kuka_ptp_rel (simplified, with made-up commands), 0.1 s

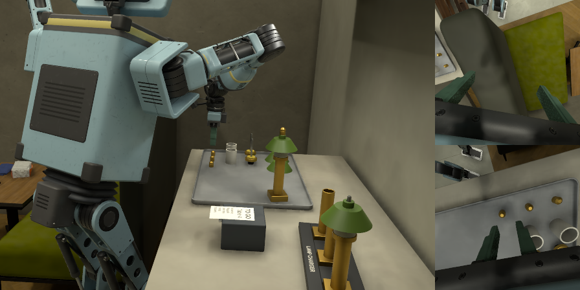R joints 130 31 -133 116 -84 53 -44, 414 -159 926, 1 3 -100, 87 49 2, 30. L joints 3 139 37 119 138 -78 46, 353 249 1214, 0 0 -100, 0 100 0, 110. Torso joints 473. Base. Camera -956 -1035 1382, 81 51 -28, 54 -84 4

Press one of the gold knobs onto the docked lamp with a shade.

R: PTP_REL {A1 -0.91, A2 -1.11, A3 -1.07, A4 -0.25, A5 -0.37, A6 -0.78, A7 0.57}
L: PTP_REL {A1 -1.08, A2 0.13, A3 -0.35, A4 0.24, A5 -0.36, A6 0.75, A7 0.01}
SET_torso({t1 3.9})
